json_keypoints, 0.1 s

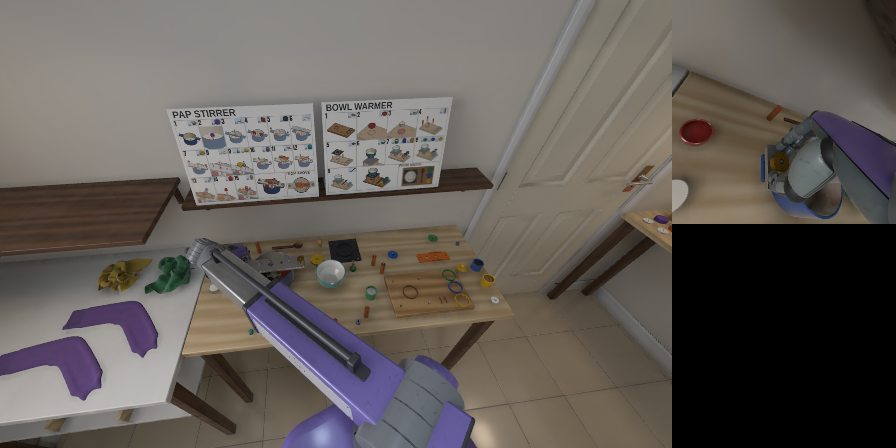R 733 209 108, -1 0 -100, 68 -74 -1, 31, tips 15 24 122, 23 70 123, 6 71 123, -8 31 78, -18 33 70. Base. Camera 31 137 892, 66 -31 -69, -43 -90 0
{"arm": {"points": [734.9, 209.2, 227.8, 716.2, 227.6, 107.9, 750.5, 190.2, 107.6], "thumb": [14.6, 24.5, 122.2], "index": [23.3, 69.9, 123.2], "middle": [6.4, 70.6, 123.2], "ring": [-8.4, 31.4, 78.3], "little": [-18.0, 32.6, 70.1]}, "base": [0.0, 0.0, 0.000]}

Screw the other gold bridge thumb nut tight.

{"arm": {"points": [733.0, 209.6, 228.7, 709.1, 218.7, 108.7, 756.6, 200.0, 108.7], "thumb": [14.7, 24.6, 122.2], "index": [23.3, 69.8, 123.2], "middle": [7.0, 70.3, 122.4], "ring": [-8.4, 31.3, 77.3], "little": [-17.8, 32.8, 70.9]}}
